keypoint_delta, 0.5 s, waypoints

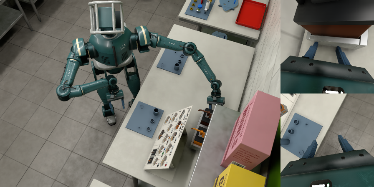R -179 1552 814, 13 85 -51, -97 -1 -26, 70. L 497 1637 809, 5 74 -67, -84 39 38, 60. Base. Camera 1679, -1 86 51, 100 2 0

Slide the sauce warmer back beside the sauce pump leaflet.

R499501497501501501501501501 L481501466493492493494493494 B500500499
